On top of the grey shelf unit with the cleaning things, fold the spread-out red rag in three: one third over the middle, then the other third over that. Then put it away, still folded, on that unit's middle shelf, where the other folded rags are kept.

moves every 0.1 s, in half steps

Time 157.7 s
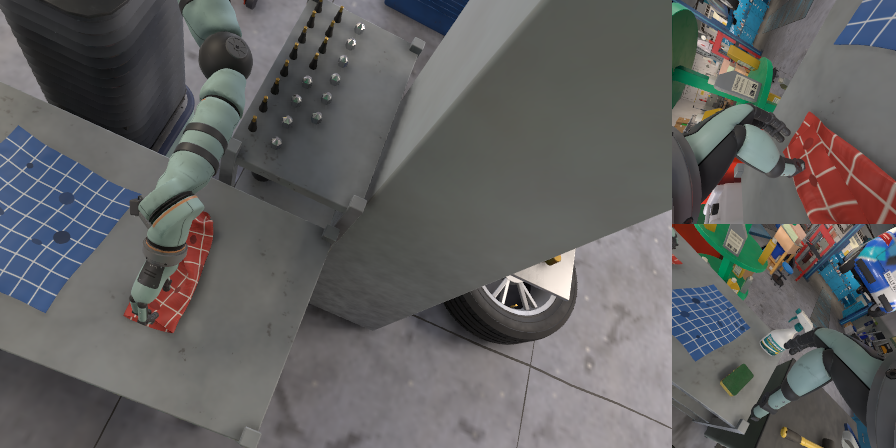C564 R386640391500600501465501406081t513490603i518589604m503590605e329586449 L481710290518598488541504591037t513486604i518436605m504436605e500666387

L498514505
L499530509501500497500
L500530506
L499522504500500500500
L499510504
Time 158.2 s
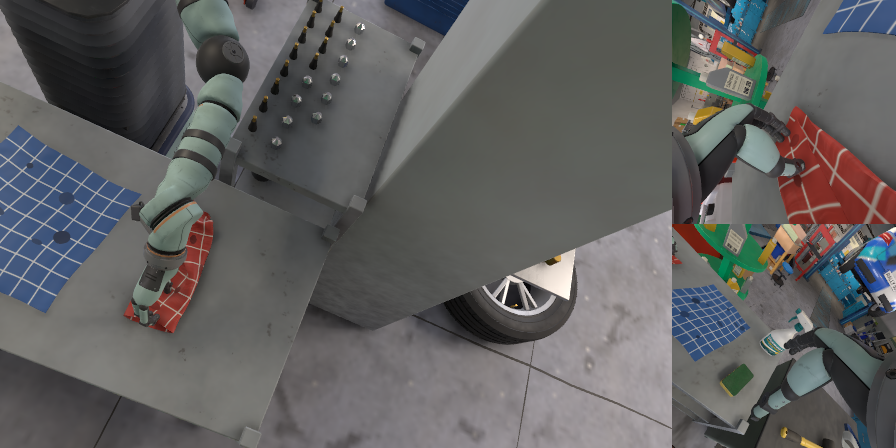C564 R386640390501600501465501406081t513490603i518589604m503590605e329586449 L481717291518598488541503591037t512486604i517436605m504436605e499669388

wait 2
Lt501500500
Li501500500
Lt501497500i501503500m500502500
L499502503500500500500t500495500i500505500m500505500
hold
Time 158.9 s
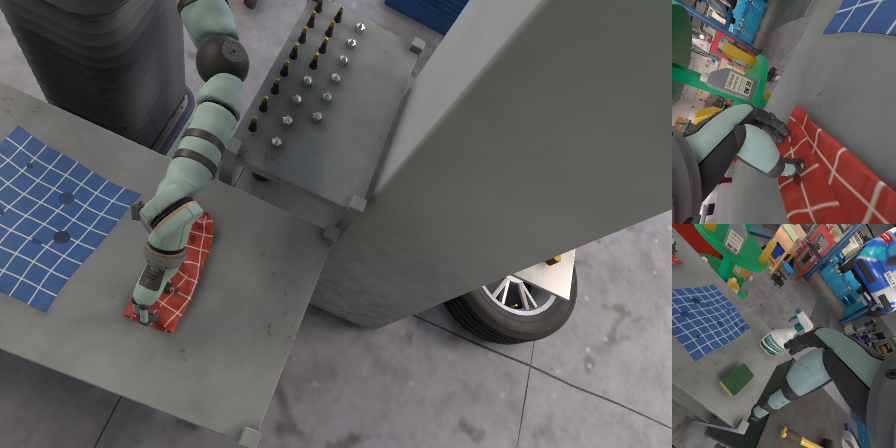C564 R386640391501600501465501406081t513490603i518589604m503590605e329586449 L481717291518598488541504591034t512484604i518437605m504438605e499669388

L499502504500500500500t500496500i500505500m500505500
L501502504498500501500t501496500i500505500m500505500
Lt501496500i500505500m500505500
Lt501496500i500505500m500505500
L499502504498500501500t501496500i500505500m500505500
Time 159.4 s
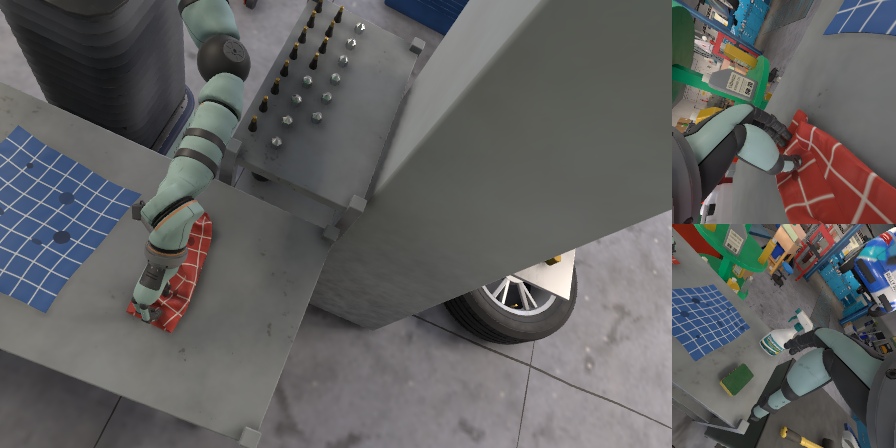C564 R386640391501600500465501406081t513490603i518589604m503590605e329586449 L481717291518598487541505591022t512479604i517444605m504446605e500669388

Lt501496500i501505500m500505500
L501502504498500501500t501496500i501505500m500505500
L501502504496500501500t501496500i500505500m500505500
L499502504494500502500t501496500i500505500m500505500
L499502504494500502500t501495500i500506500m500505500
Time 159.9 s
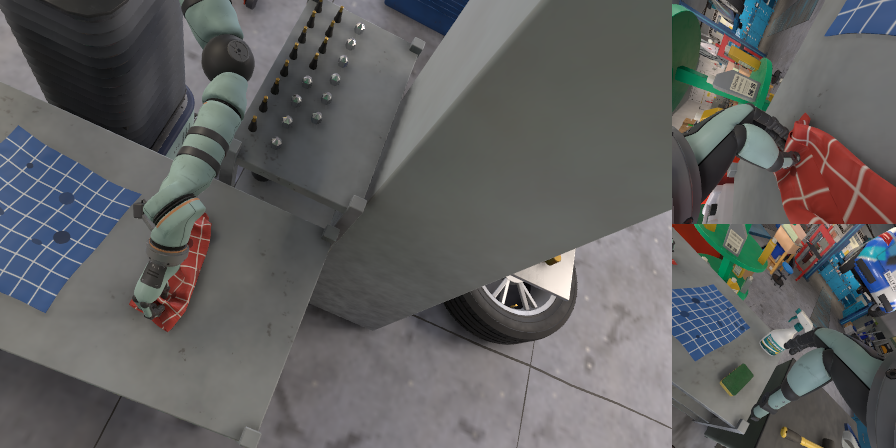C564 R386640391501600501465501406081t513490603i518589604m503590605e329586449 L481717291516597483541509591010t512474604i518450606m504453605e502670390

Lt501495500i500506500m500505500
Lt501495500i500507500m500505500
L501502502t501494500i500507499m500506500
L501500502t501493500i500507498m500506499
L499498503t501495499i500504499m500503499
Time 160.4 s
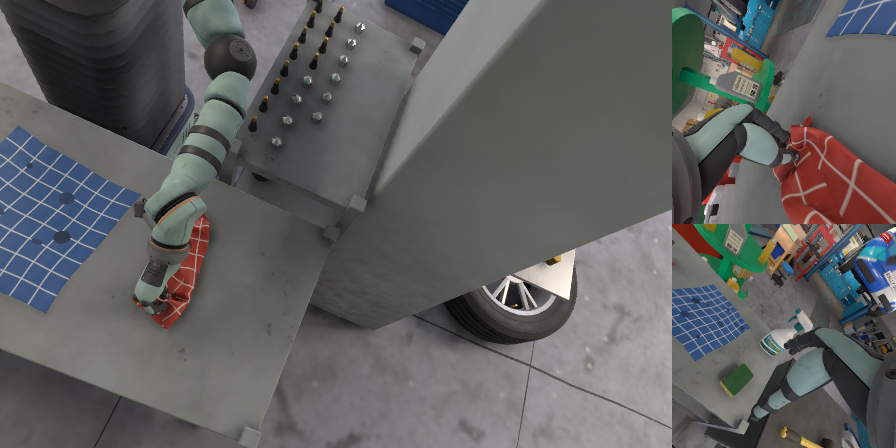C564 R386640391501600501465501406081t513490603i518589604m503590605e329586449 L481716291516597482541510591002t512472606i518457606m503458607e503670390

L499496503t502488496i499508497m500505497
Lt502482494i498511496m501507496
Lt502481493i498512495m501508496
L499496504498500501500
hold
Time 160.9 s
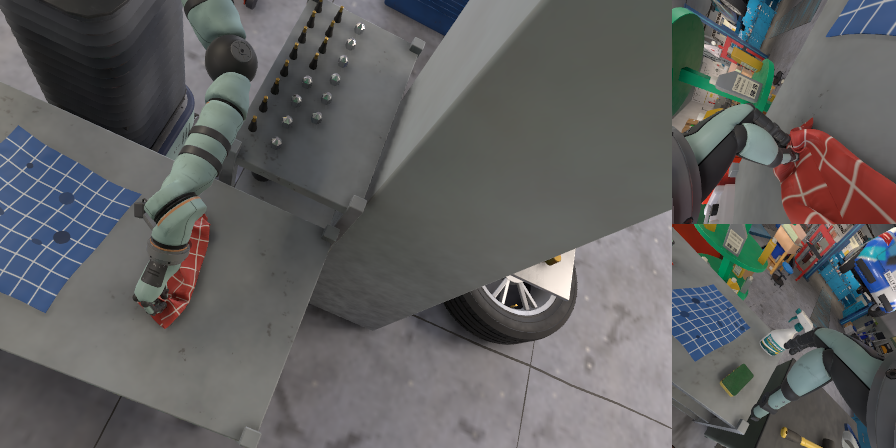C564 R386640390501600501465501406081t513490603i518589604m503590605e329586449 L481716291516597482541510591000t511472605i516459605m504459606e503670390

hold
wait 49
L499496503
L499486503
L499474504501500502500
L501458508499504511500
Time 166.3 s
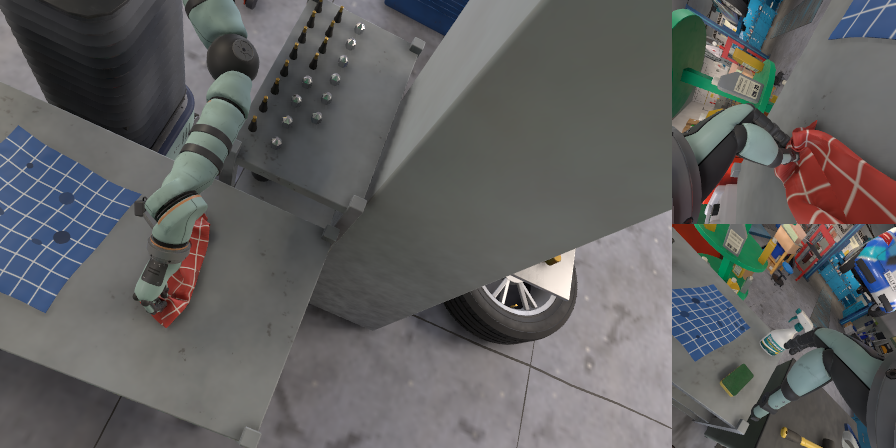C564 R386640390501600501465501406081t513490603i518589604m503590605e329586449 L482714291515597482541510591000t511472605i515459605m504460606e504669391

L505444515496506520500
L508432525496508525500
L511420532496508527500
L512416534497508528500
L512416536496510527500
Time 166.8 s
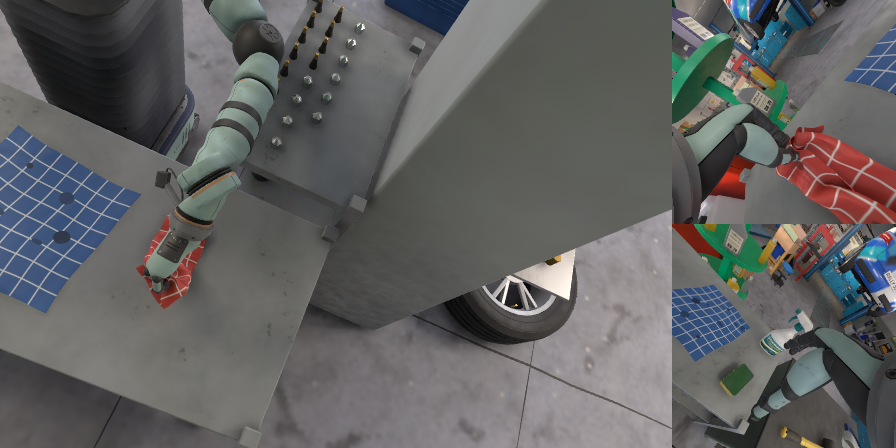C564 R386640391501600501465501406081t513490603i518589604m503590605e329586449 L483696297492597479543523587000t511472605i515459605m504460606e515664397

L512416536495508527500
L512416536493508528500
L513418538493508528500
L516420539493506528500
L517424543490506527500
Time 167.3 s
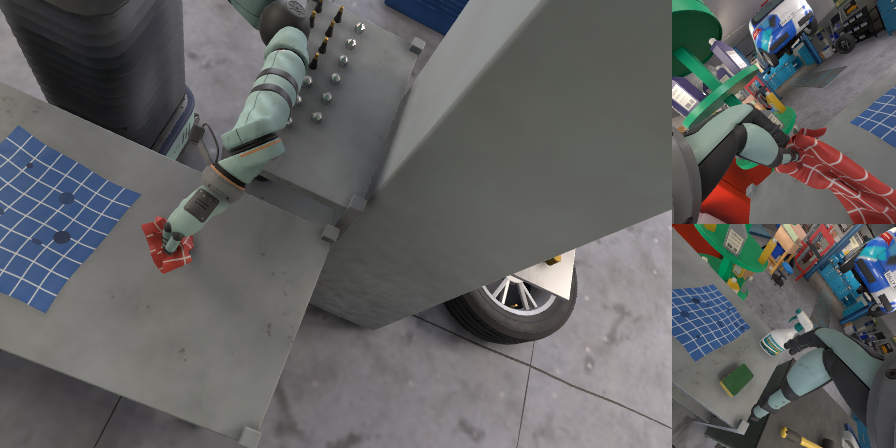C564 R386640390501600501465501406081t513490603i518589604m503590605e328586449 L487674306466590474541539582000t512472605i515459605m504460606e525659406

L516428545490508527500
L514434548494508525500
L515440550493506523500
L516444554493506523500
L518450553495506521500e521506535
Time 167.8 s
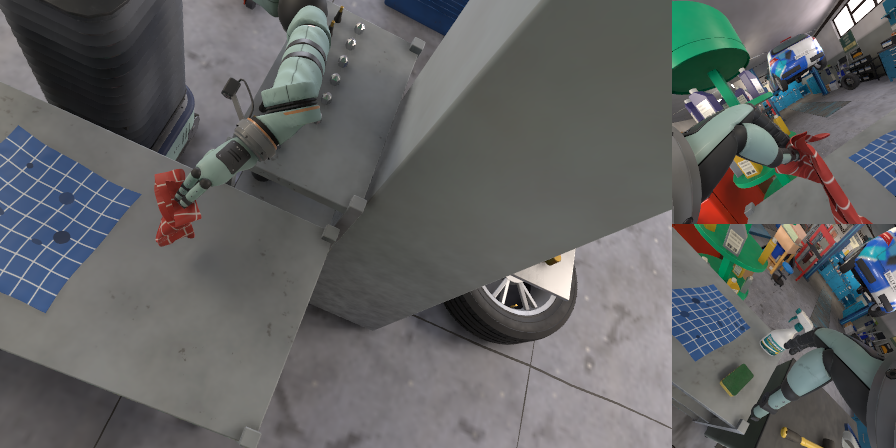C564 R386640390501600501465501406081t513490603i518589604m503590605e328586449 L491657319445578470535554577000t512472605i515459605m504460606e532659417

L512470534496504512500
hold
L499496503501500502500
hold
hold
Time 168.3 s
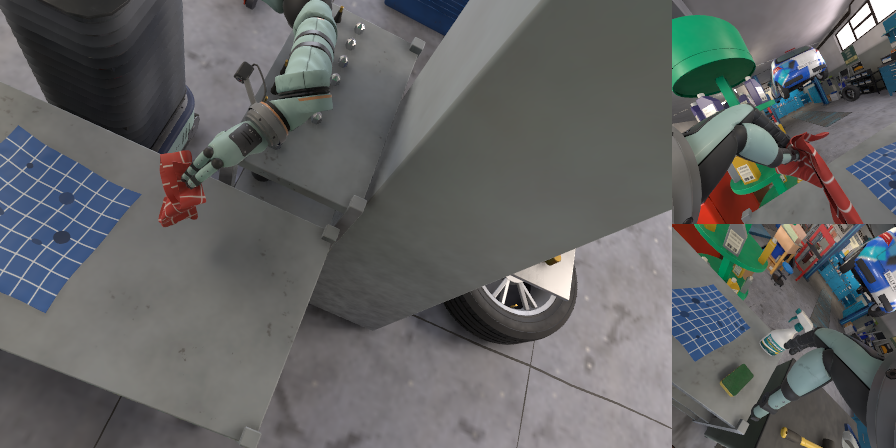C564 R386640390501600501465501406081t513490603i518589604m503590605e328586449 L492653323440574470533557575000t512472605i515459605m504460606e534659420

hold
hold
hold
hold
hold
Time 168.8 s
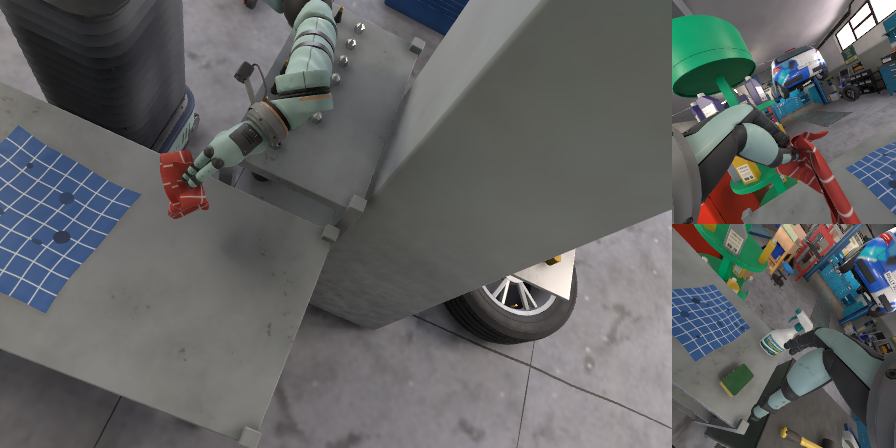C564 R386640390501600501465501406081t513490603i518589604m503590605e328586449 L492653323440574470533557575000t512472605i515459605m504460606e534659421

hold
hold
L498496505
hold
hold
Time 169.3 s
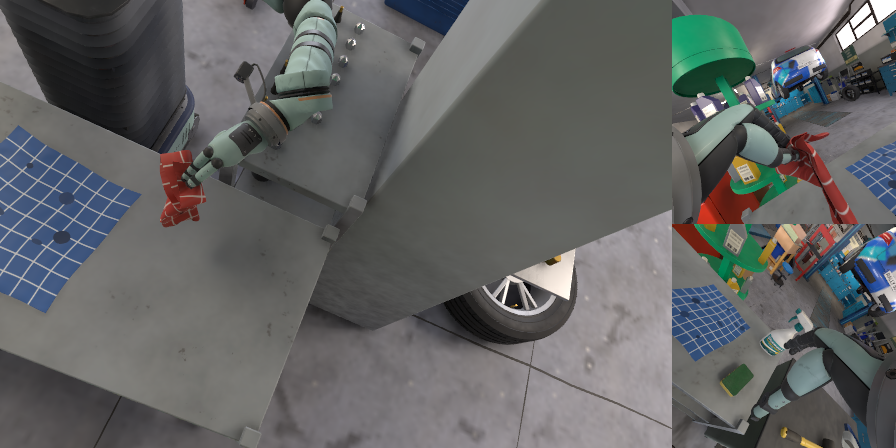C564 R386640390501600501465501406081t513490603i518589604m503590605e328586449 L492653323440574470533557575000t512472605i515459605m504460606e534659421

hold
hold
hold
hold
hold
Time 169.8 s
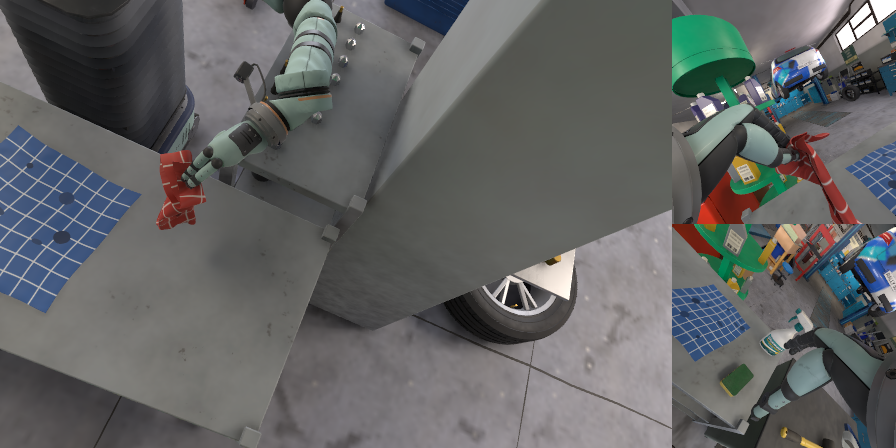C564 R386640390501600501465501406081t513490603i518589604m503590605e328586449 L492653323440574470533557575000t512472605i515459605m504460606e534659421

hold
hold
hold
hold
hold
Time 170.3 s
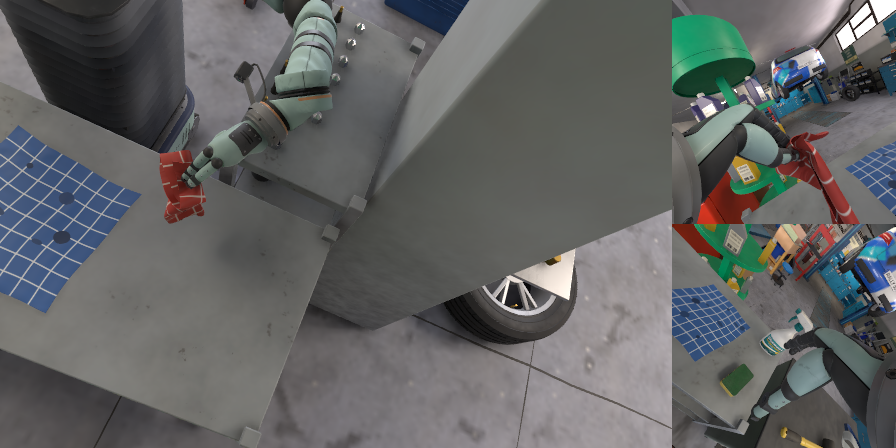C564 R386640390501600501465501406081t513490603i518589604m503590605e328586449 L492653323440574470533557575000t512472605i515459605m504460606e534659421

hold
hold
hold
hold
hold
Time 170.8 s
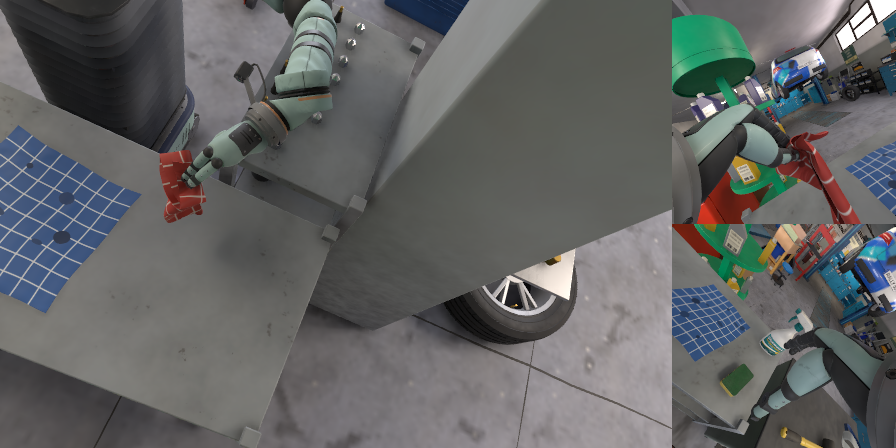C564 R386640390501600501465501406081t513490603i518589604m503590605e328586449 L492653323440574470533557575000t512472605i515459605m504460606e534659421

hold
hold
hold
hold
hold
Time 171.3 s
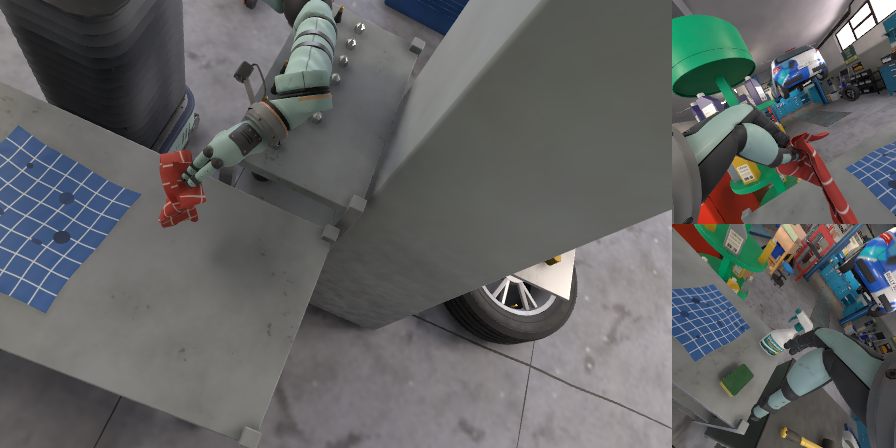C564 R386640390501600501465501406081t513490603i518589604m503590605e328586449 L492653323440574470533557575000t512472605i515459605m504460606e534659421

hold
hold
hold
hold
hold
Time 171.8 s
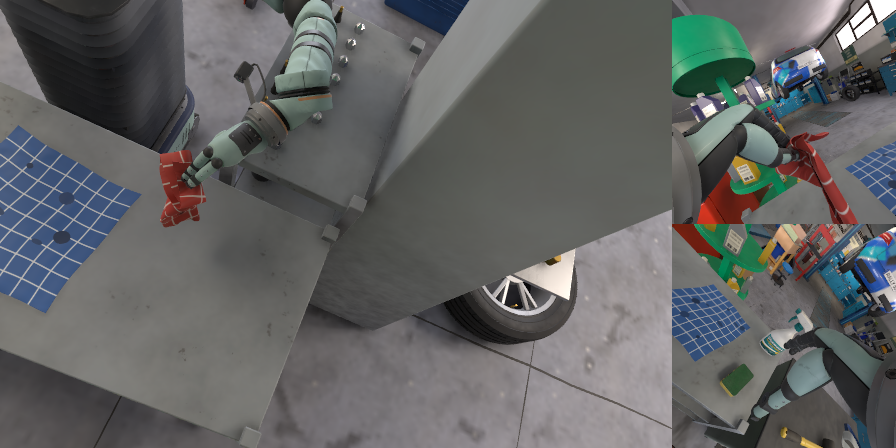C564 R386640390501600501465501406081t513490603i518589604m503590605e328586449 L492653323440574470533557575000t512472605i515459605m504460606e534659421

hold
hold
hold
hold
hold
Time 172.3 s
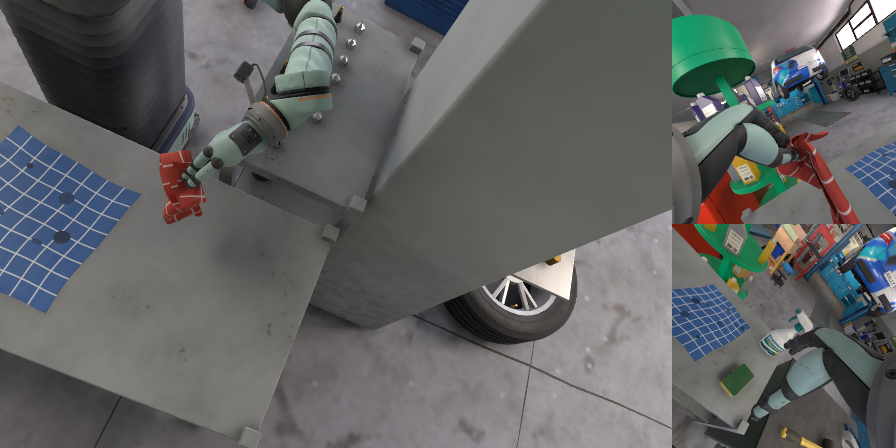C564 R386640390501600501465501406081t513490603i518589604m503590605e328586449 L492653323440574470533557575000t512472605i515459605m504460606e534659421

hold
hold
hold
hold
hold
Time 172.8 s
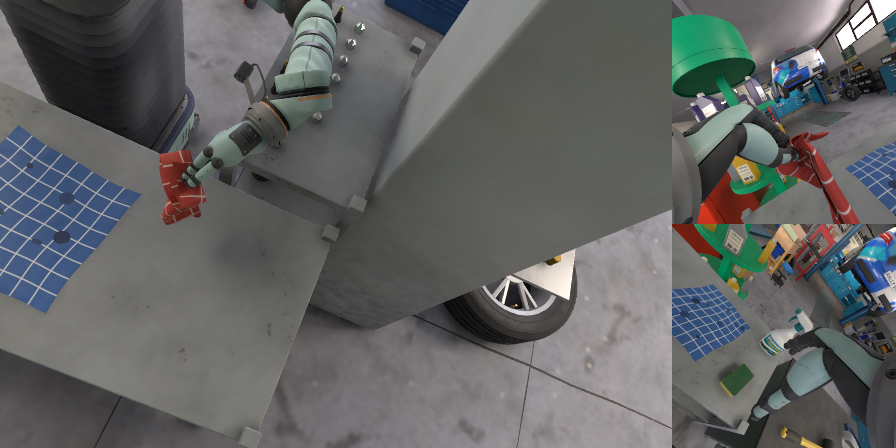C564 R386640390501600501465501406081t513490603i518589604m503590605e328586449 L492653323440574470533557575000t512472605i515459605m504460606e534659421

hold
L488500538508500493500
L476502572516502484500
L474502583519502481500
L476502582519502483500
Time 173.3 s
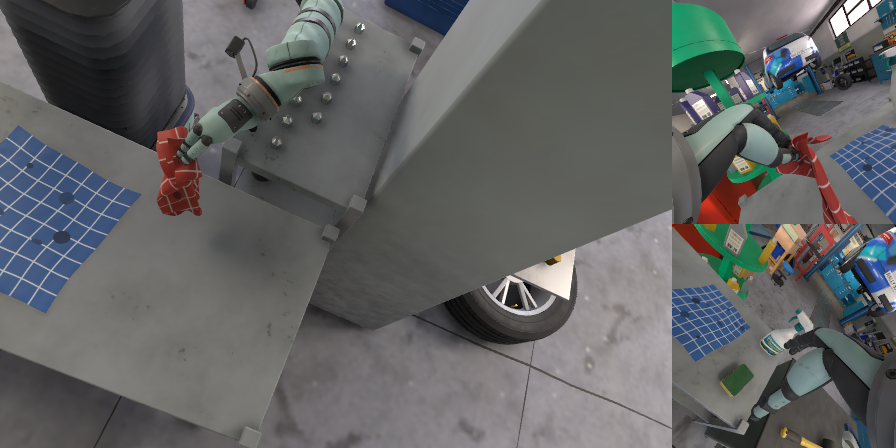C564 R386640390501600501465501406081t513490603i518589604m503590605e328586449 L489654335447582477538547580000t512472605i515459605m504460606e538654429

L481502579521502482500
L485504573521502482500
L491504571519502483500
L494504570518502485500
L496502569518502485500
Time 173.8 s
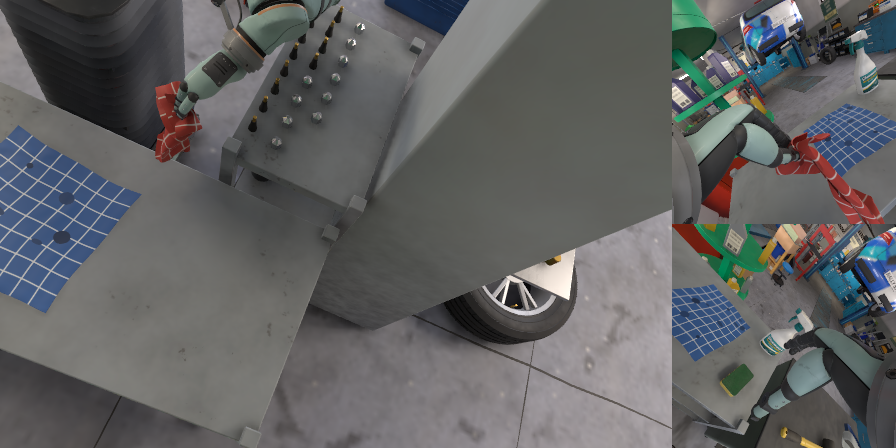C564 R386640390501600501465501406081t513490603i518589604m503590605e329586449 L486657354461592493544526586000t512472605i515459605m504460606e542650439

L498502568518502485500
L501504565516502486500
L503504563516502486500
L506504561516502486500
L509504556516502486500
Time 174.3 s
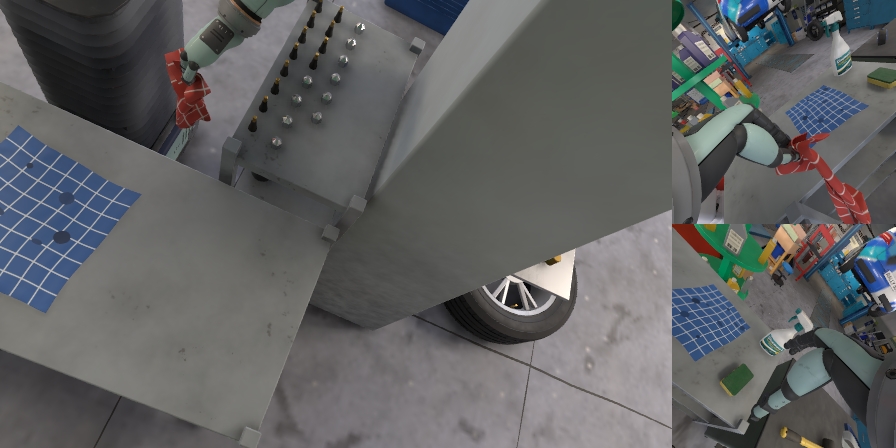C564 R386640390501600501465501406081t513490603i518589604m503590605e328586449 L487659372473596507547506588000t512472605i515459605m504460606e543649446

L505500534511500490500
L500496513
hold
hold
hold
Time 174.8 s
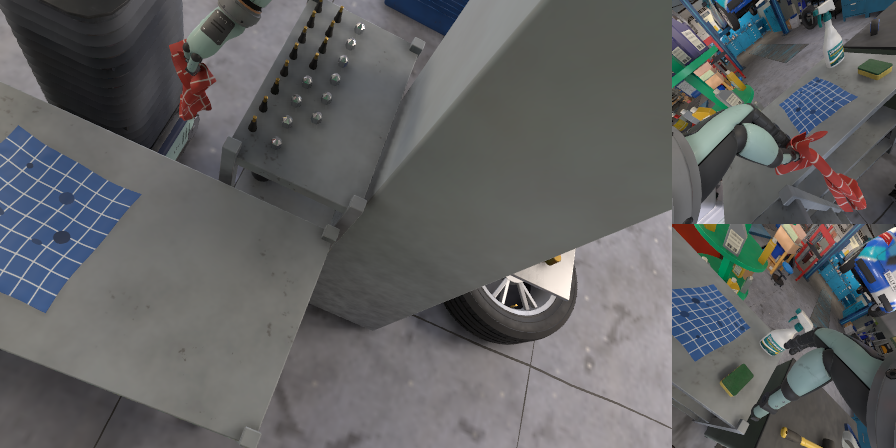C564 R386640390501600501465501406081t513490603i518589604m503590605e328586449 L488659376477597512548500588000t512472605i515459605m504460606e543647448

hold
hold
hold
hold
hold
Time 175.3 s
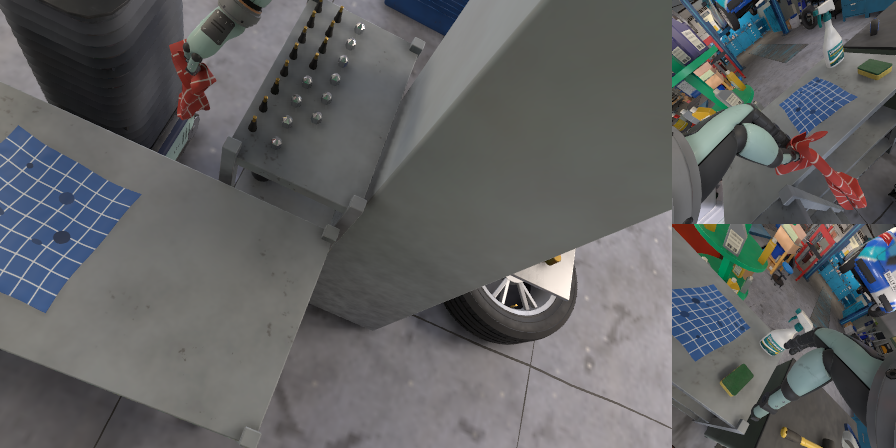C564 R386640390501600501465501406081t513490603i518589604m503590605e328586449 L488659376477597512548500588000t512472605i515459605m504460606e543647448

hold
hold
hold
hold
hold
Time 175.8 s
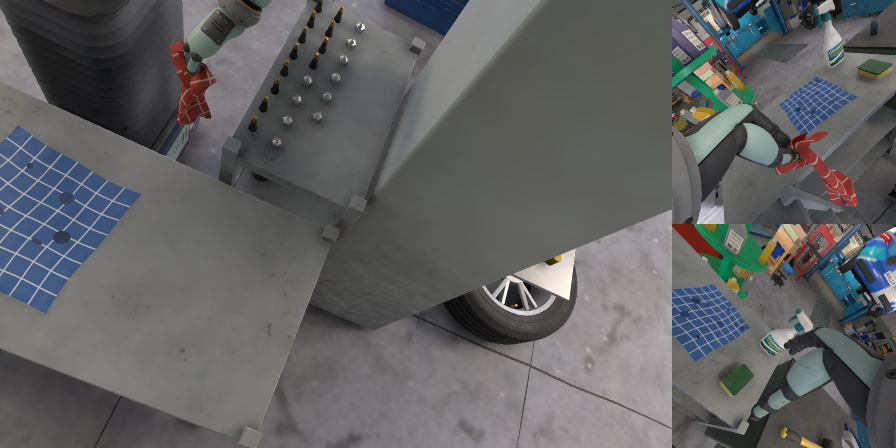C564 R386640390501600501465501406081t513490603i518589604m503590605e328586449 L488659376477597512548500588000t512472605i515459605m504460606e543647448

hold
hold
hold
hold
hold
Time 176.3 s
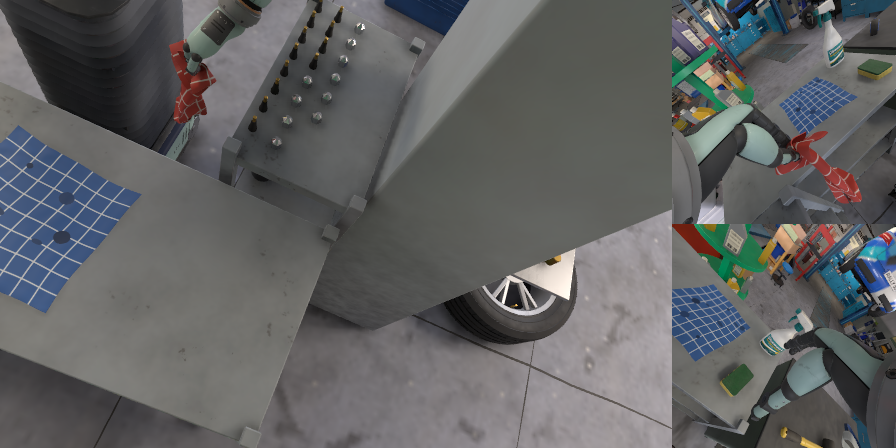C564 R386640390501600501465501406081t513490603i518589604m503590605e328586449 L488659376477597512548500588000t512472605i515459605m504460606e543647448

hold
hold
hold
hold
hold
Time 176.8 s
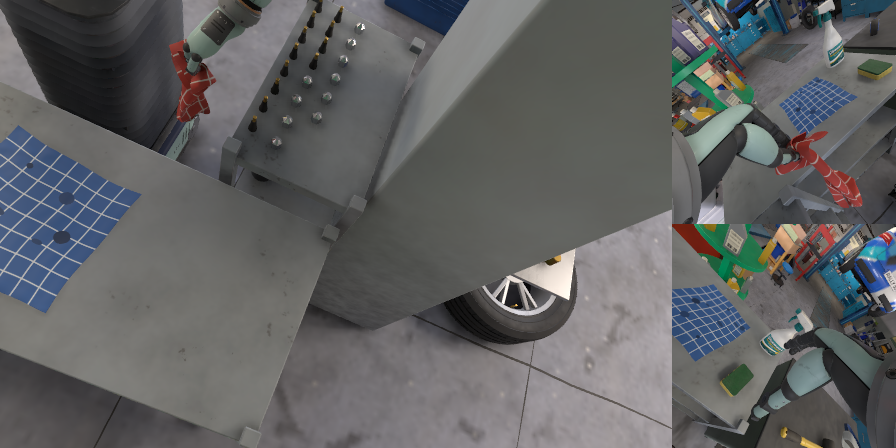C564 R386640390501600501465501406081t513490603i518589604m503590605e328586449 L488659376477597512548500588000t512472605i515459605m504460606e543647448

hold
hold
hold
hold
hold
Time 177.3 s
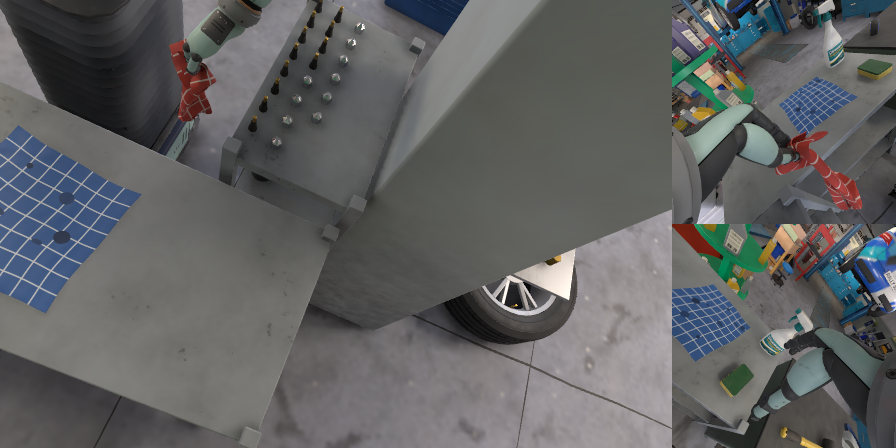C564 R386640390501600501465501406081t513490603i518589604m503590605e328586449 L488659376477597512548500588000t512472605i515459605m504460606e543647448

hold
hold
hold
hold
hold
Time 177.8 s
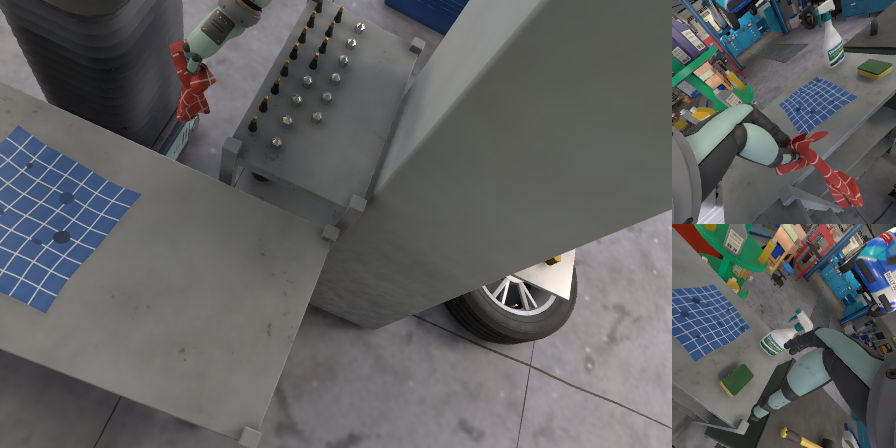C564 R386640390501600501465501406081t513490603i518589604m503590605e328586449 L488659376477597512548500588000t512472605i515459605m504460606e543647448

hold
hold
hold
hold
L504540505501492502500
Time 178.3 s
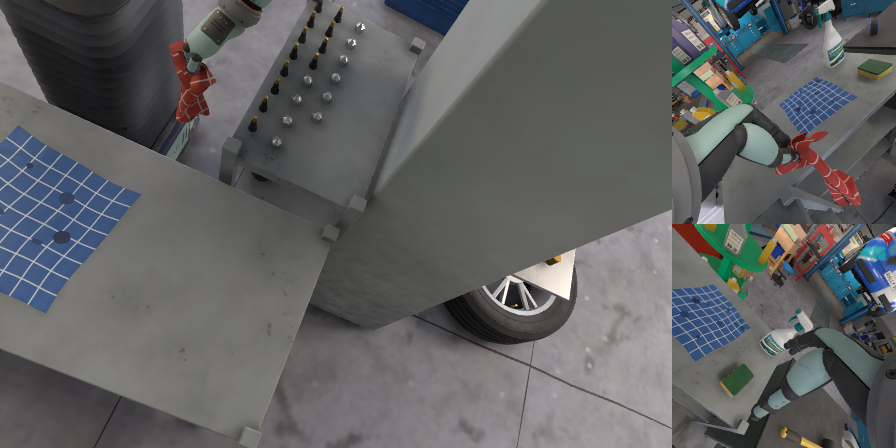C564 R386640390501600501465501406081t513490603i518589604m503590605e328586449 L488659376477597512548500588000t512472605i515459605m504460606e543647448

L509584507501482504500
L511594507500478506500
L508586506499478504500
L503576503503478501500
L501568502503480497500
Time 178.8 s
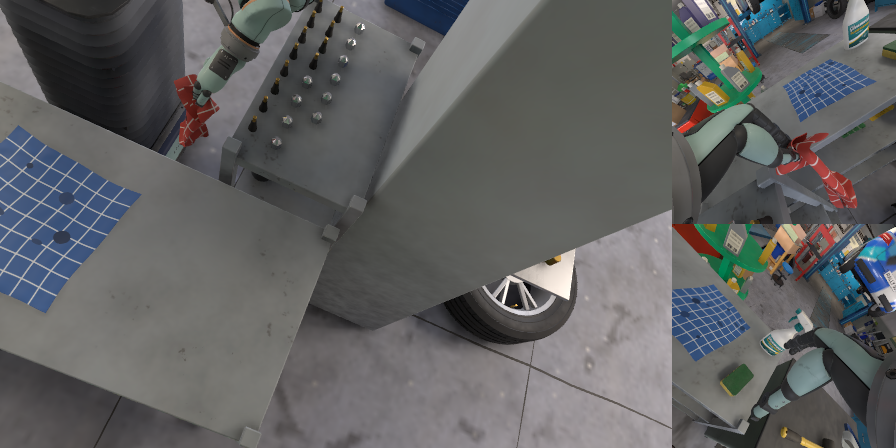C564 R386640391500600501465501406081t513490603i518589604m503590605e328586449 L490683377472595509530500595000t511472605i515459605m504460606e543660457

L497562499505482484500
L494556496508484474500
L491550493510484469500
L490546489512484466500
L488538485510486467500
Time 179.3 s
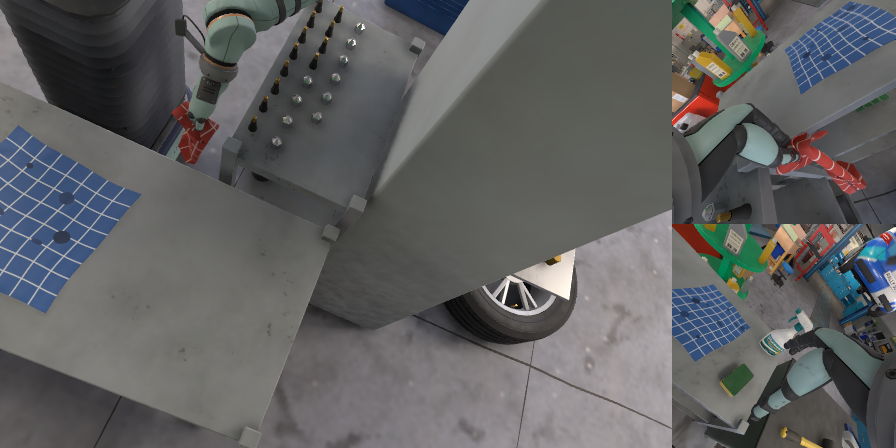C564 R386640390500600501465501406081t513490603i518589604m503590605e329586449 L489700375492599514513487598000t511473605i515459605m504460606e543651448

L488530485509486470500
L493516492504490482500
hold
L501494504500500500500
L501494504
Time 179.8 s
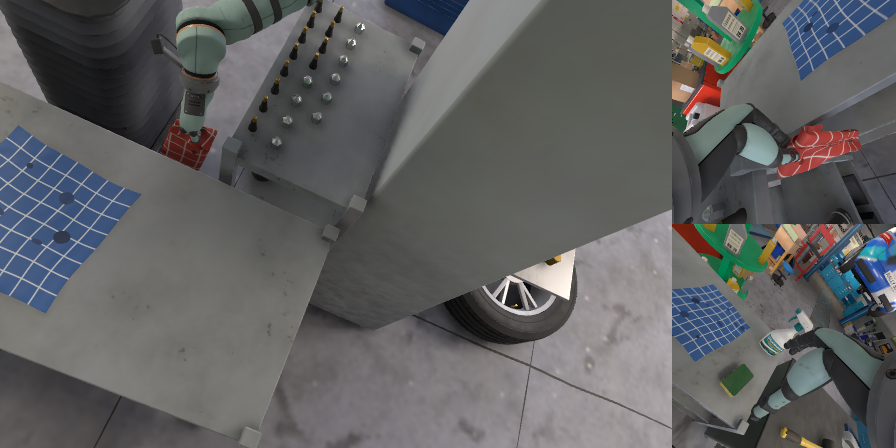C564 R386640390501600501465501406081t513490603i518589604m503590605e329586449 L489704372505598519504481598000t511473605i515460605m504460606e541642437

L499496503
hold
hold
hold
hold
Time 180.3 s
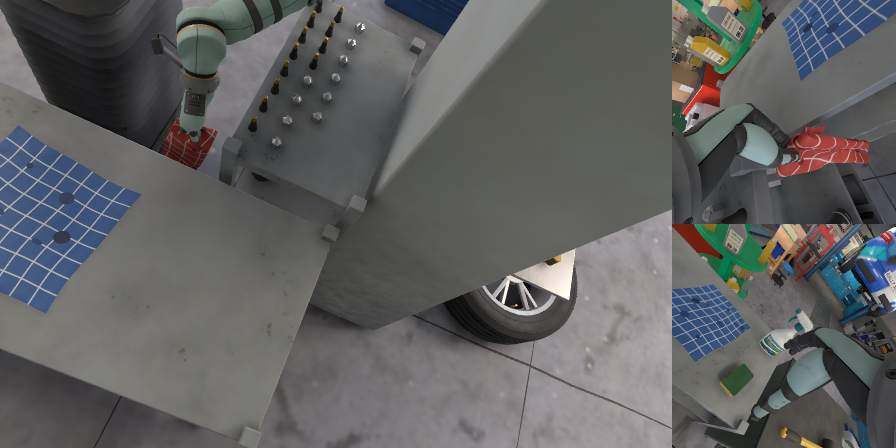C564 R386640390501600501465501406081t513490603i518589604m503590605e328586449 L488704372505598519504481598000t511473605i515460605m504460606e541642437

hold
hold
hold
hold
hold
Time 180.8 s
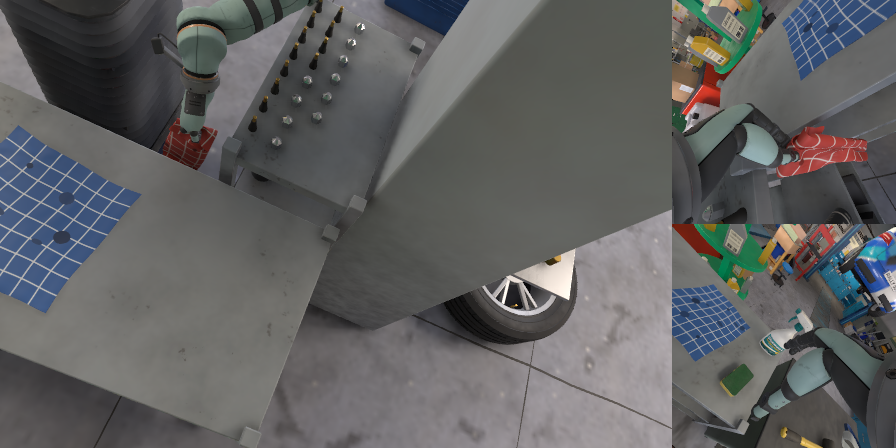C564 R386640390501600501465501406081t513490603i518589604m503590605e329586449 L488704372505598519504481598000t511473605i515460605m504460606e541642437

hold
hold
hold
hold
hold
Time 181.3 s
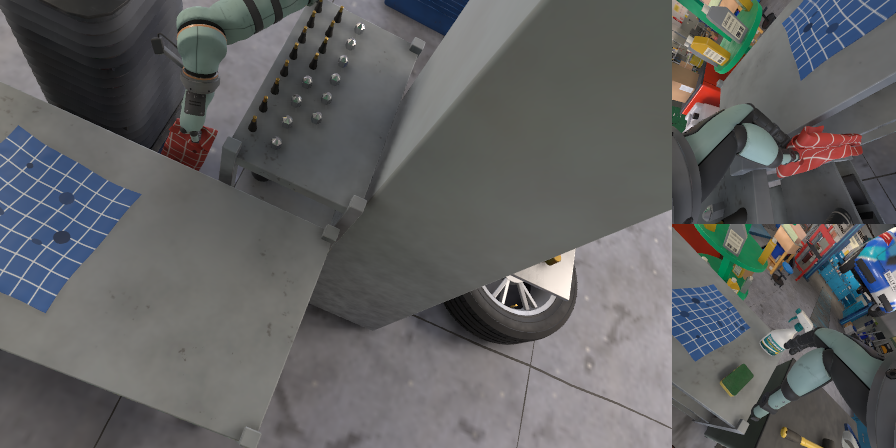C564 R386640390501600501465501406081t513490603i518589604m503590605e329586449 L488704372505598519504481598000t511473605i515460605m504460606e541642437

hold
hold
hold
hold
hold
